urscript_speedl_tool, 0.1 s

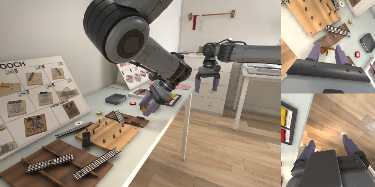R 354 270 796, 0 100 0, 98 0 18, 94. L 15 280 584, -65 76 0, -26 -23 94, 49. Base. Camera 344, 0 34 94, 100 1 0

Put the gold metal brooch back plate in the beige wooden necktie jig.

speedl(in_tool([0.000, 0.000, 0.000, 0.00, 0.00, 0.00]), a=5) # right
rq_move(0) # right
speedl(in_tool([0.088, -0.010, 0.044, -0.34, -0.26, -0.46]), a=5) # left
rq_move(132) # left
set_base([0.000, 0.000, 0.00])
